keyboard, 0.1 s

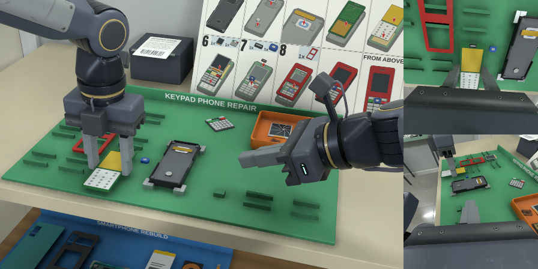R 79 408 596, -80 45 39, 43 0 90, 0. L -138 442 628, 0 100 0, 96 0 -27, 47. Camera 468, 1 52 85, 100 -2 0

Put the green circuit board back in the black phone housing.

L> d1 r2 x6
